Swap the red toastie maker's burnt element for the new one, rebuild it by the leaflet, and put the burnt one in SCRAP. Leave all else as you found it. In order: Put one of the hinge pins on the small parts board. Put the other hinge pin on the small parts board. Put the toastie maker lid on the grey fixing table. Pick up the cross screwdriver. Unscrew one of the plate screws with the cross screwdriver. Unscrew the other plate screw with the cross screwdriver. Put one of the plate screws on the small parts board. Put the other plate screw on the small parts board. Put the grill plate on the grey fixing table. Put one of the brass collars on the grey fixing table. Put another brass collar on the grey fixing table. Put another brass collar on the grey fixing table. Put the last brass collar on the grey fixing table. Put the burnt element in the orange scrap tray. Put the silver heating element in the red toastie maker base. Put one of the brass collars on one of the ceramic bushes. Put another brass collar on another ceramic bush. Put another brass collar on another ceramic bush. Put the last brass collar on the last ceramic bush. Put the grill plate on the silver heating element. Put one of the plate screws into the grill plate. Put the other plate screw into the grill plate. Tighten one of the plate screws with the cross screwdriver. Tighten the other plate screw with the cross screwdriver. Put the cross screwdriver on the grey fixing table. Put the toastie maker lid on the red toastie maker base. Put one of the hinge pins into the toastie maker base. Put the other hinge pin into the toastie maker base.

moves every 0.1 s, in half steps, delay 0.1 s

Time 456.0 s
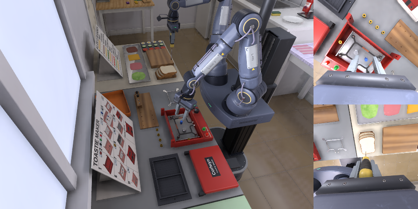C544 R517648555500600500479500598029e593578569 L526693426483598491433495574042e584573440

L536500503495532503500
L536500505495532503500
L536500505494532503500
L536500505494532503500
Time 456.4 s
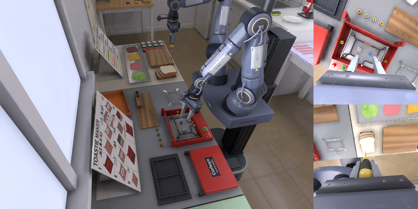C544 R517648555500600500479500598029e593578569 L533693427479597492452496588042e590571436

L536502505495532503500
L534504505496530501500
L532512504496528501500
L528520504495522503500
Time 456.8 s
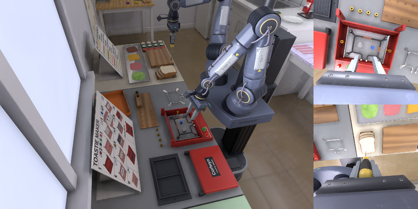C544 R517648555500600500479500598029e593578569 L540694429476597494472499596042e594570433

L520538501498514502500
L510548499
L504544499
L502528500
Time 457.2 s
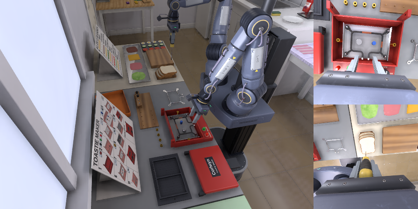C544 R517648555500600500479500598029e593578569 L542703429475597494478500598042e584573435

L502512500
hold
hold
hold
L502500498
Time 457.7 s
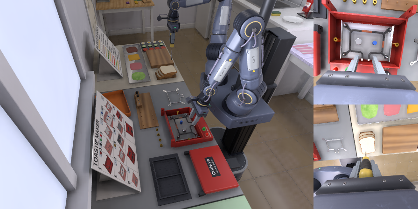C544 R517648555500600500479500598029e593578569 L542704429475597494478500598042e582574435

L502502498
L502506498
L502510500
L502512500
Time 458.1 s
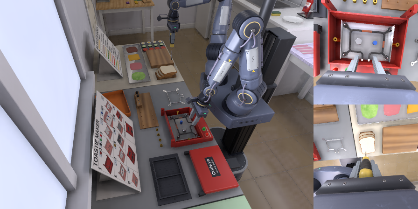C544 R517648555500600500479500598029e593578569 L542706429475597494478500598042e580574435

L504512501
L504512501
L502510500
L502512500
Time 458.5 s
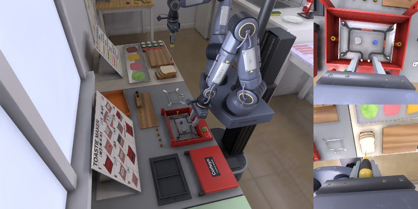C544 R517648555500600500479500598029e593578569 L542708429475597494478500598042e576576436

L502510500
L502512500
L502510498
L500510500
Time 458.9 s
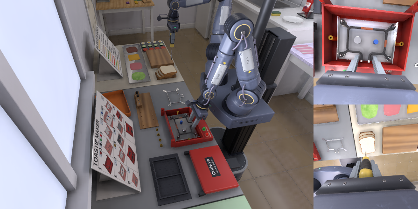C544 R517648555500600500479500598029e593578569 L542711429475597494478500598042e573578437

L500508500
L502504498
hold
hold
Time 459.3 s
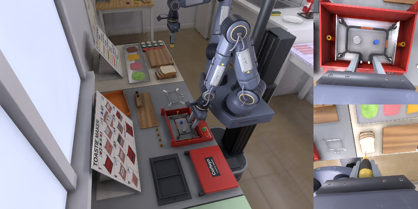C544 R517648555500600500479500598029e593578569 L542712429475597494478500598042e571578437

L502500498
hold
L502500500500500500460
L502498500500500500460
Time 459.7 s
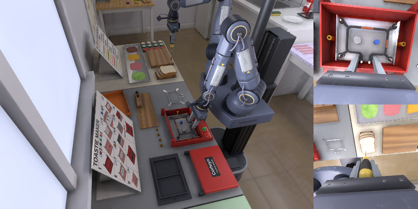C544 R517648555500600500479500598029e593578569 L542712429475597494478500598042e571579437

L502498500500500500460
L502500498500500500462
hold
hold
hold
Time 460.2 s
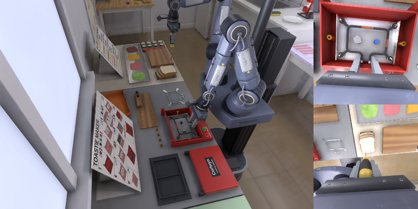C544 R517648555500600500479500598029e593578569 L542712429475597494478500598031e571579437

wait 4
L500498500
L500496500
L500494500
L500492500500500502500
L500490500
L500488500
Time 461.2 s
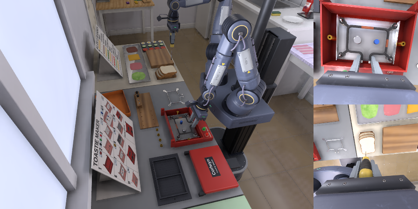C544 R517648555500600500479500598029e593578569 L542711429475597494478500598031e573578437

L500488500
L500488500
L500488500
L500490500
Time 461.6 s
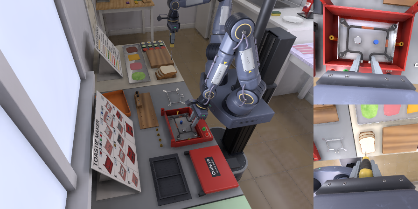C544 R517648555500600500479500598029e593578569 L542709429475597494478500598031e576576437

L502490500
L502490500
L502490500
L502490500
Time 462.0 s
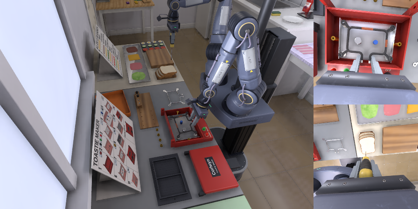C544 R517648555500600500479500598029e593578569 L542707429475597494478500598031e578575436

L502490500
L502490498
L502490498
L502492498
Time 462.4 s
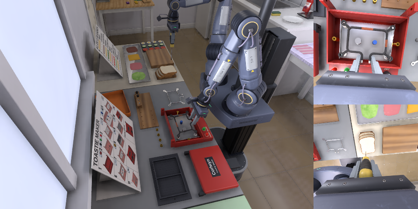C544 R517648555500600500479500598029e593578569 L542706429475597494478500598031e581574436

L502494500
L502496500
hold
L502498498
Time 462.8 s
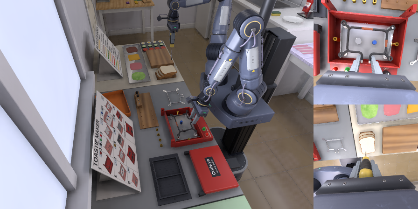C544 R517648555500600500479500598029e593578569 L542705429475597494478500598031e582574436

hold
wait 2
L502492500
L502482500
L498466500
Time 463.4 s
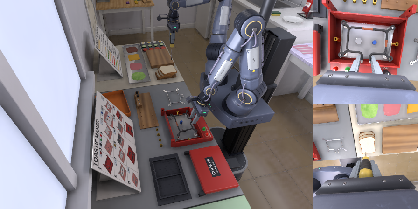C544 R517648555500600500479500598029e593578569 L542703429475597494478500598031e584573435

L498454498
L498442500
L493438505
L480446515500500502500
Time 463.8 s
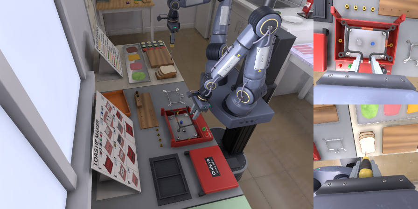C544 R517648555500600500479500598029e593578569 L541692430475597494478500598031e599570432

L464460525
L453476534497498504500
L446488537
L444496539499498504500
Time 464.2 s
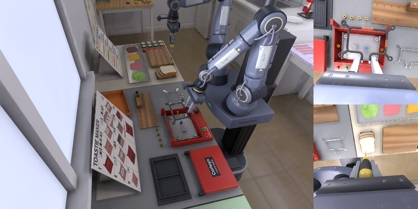C544 R517648555500600500479500598029e593578569 L532687436473596493477501597031e598570437

L444498539501498504500e459510545
L446498539
L448496539499498504500
L448496539499498504500
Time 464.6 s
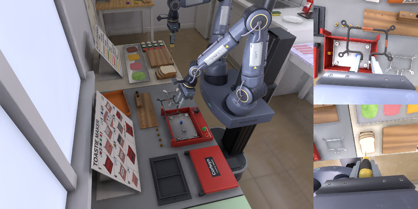C544 R517648555500600500479500598029e593578569 L521686444472596492476501597031e590572446

L446496541499498504500
L446498541
L444496541499498504500
L442498540
